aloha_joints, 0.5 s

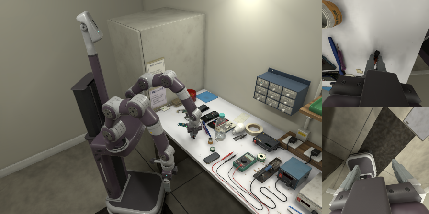R joints 17 16 43 101 2 19 -18, 367 -272 28, 0 0 -100, 0 -100 0, 94. L joints -16 44 19 87 -18 41 -36, 460 126 17, -9 23 -97, -92 -39 -1, 11. Torso joints 627. Camera 563 -998 1030, -22 80 -56, 97 20 -9
[-0.284, 0.766, 0.323, 1.513, -0.321, 0.720, -0.627, 0.12, 0.290, 0.282, 0.757, 1.771, 0.034, 0.334, -0.322, 1.00, 0.627]

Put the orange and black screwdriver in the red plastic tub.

[-0.286, 0.696, 0.302, 1.545, -0.301, 0.776, -0.652, 0.00, 0.290, 0.282, 0.757, 1.772, 0.034, 0.333, -0.323, 1.00, 0.627]
